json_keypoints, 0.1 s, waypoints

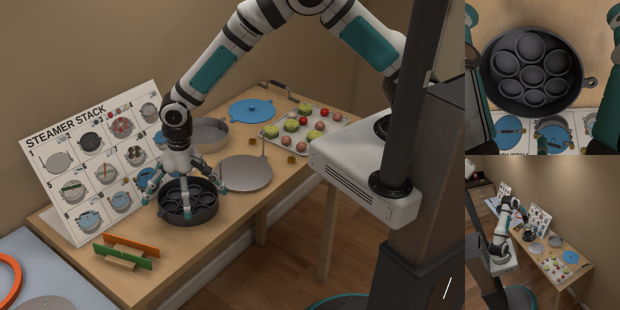R 370 456 950, 0 0 -100, 66 75 0, 158, tips 0 -108 135, 103 -33 135, 63 87 135, -63 87 135, -103 -33 135. Base. Camera -522 874 1763, 68 -44 -58, -55 -83 -2
{"arm": {"points": [369.6, 456.7, 1070.4, 311.0, 389.3, 950.6, 428.1, 523.5, 950.2], "thumb": [0.0, -107.7, 134.8], "index": [102.7, -33.3, 134.8], "middle": [63.2, 87.1, 134.8], "ring": [-63.2, 87.1, 134.8], "little": [-102.8, -33.3, 134.8]}, "base": [0.0, 0.0, 0.000]}

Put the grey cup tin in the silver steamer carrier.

{"arm": {"points": [374.7, 447.9, 1070.0, 293.8, 411.7, 949.7, 456.3, 484.7, 950.4], "thumb": [0.0, -107.9, 134.7], "index": [103.1, -33.8, 134.8], "middle": [63.5, 87.3, 134.6], "ring": [-63.5, 87.3, 134.6], "little": [-103.1, -33.8, 134.8]}, "base": [0.6, -0.5, 0.000]}
